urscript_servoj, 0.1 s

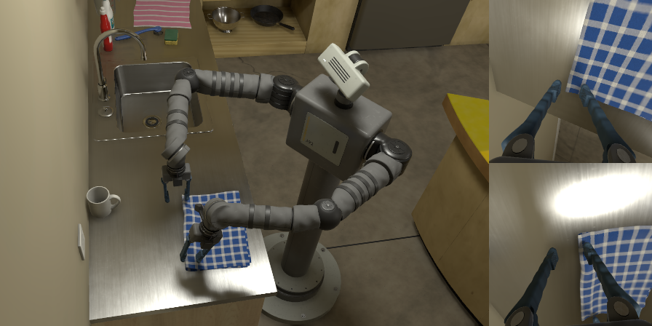R joints 98 54 -102 97 -118 102 139, 542 -318 50, -1 0 -100, -79 61 0, 56. L joints 90 -1 -92 53 -118 82 -97, 694 -96 57, 26 -21 -94, -74 58 -34, 40. Camera 1343 523 1567, -55 -38 -75, -64 76 8
servoj([1.7078, 0.9409, -1.7789, 1.7008, -2.0519, 1.7731, 2.4241]) # right
rq_move(139) # right
servoj([1.5662, -0.0129, -1.6112, 0.9247, -2.0571, 1.4293, -1.6916]) # left
rq_move(172) # left

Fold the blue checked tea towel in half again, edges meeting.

servoj([1.8073, 0.9353, -1.7732, 1.6843, -2.0379, 1.8832, 2.3571]) # right
rq_move(131) # right
servoj([1.6403, -0.0254, -1.6012, 0.8968, -2.0221, 1.4930, -1.7381]) # left
rq_move(165) # left
